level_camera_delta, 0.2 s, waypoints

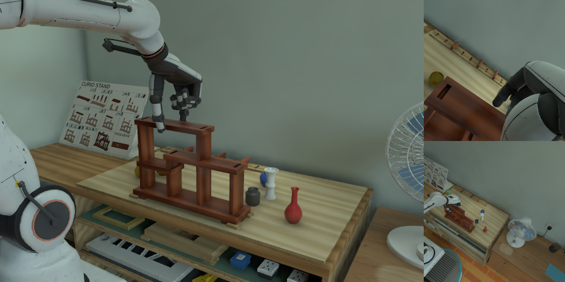R -105 230 993, 2 100 2, 54 -3 84, 48, tips 22 19 176, 21 114 178, 9 62 104, -14 58 90, -31 57 81. Base. Camera 475, 0 28 96, 100 0 0

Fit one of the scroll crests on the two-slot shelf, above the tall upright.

R500500500500500500501t500500500i500500500m500500500r500499503l500500502 B500500500
